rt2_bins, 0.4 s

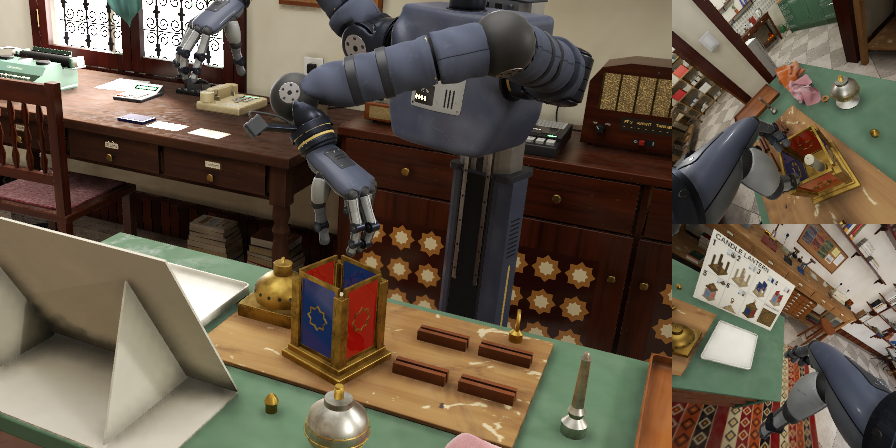R 473 -243 1155, 0 0 -100, 100 0 0, 96, tips 15 -12 123, 21 106 124, 4 106 125, -13 107 122, -28 104 102. L 594 195 993, 2 5 -100, 7 -100 -5, 42, tips 15 -19 125, 24 -75 126, 7 -75 125, -10 -41 61, -22 -40 55. Base. Camera 1367 899 1433, -68 -63 -37, -69 72 4

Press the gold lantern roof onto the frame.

0 128 128 128 128 128 128 0 128 128 128 128 128 128 128 128 128 128 128 128 128 128 128 113 56 113 122 130 112 139 128 128 128 128 128 128 128 128 128 128 128 129 128 128 129 128 128 128
